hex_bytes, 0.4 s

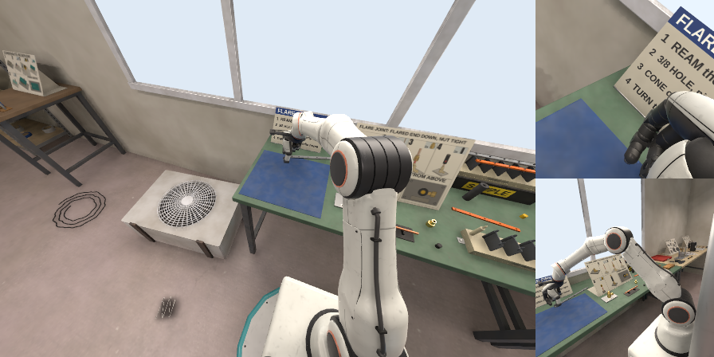R 90 627 714, -10 99 -8, 2 8 100, 22, tips 23 35 155, 24 94 157, 9 62 106, -14 57 94, -30 55 85. Base. Head 20 48. Camera 668, 0 75 67, 100 0 0

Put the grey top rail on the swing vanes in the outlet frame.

57D9CA83D6BF785851E398198857DD8077D480A7F37FF7FD8017FC80C800800800800800800800800
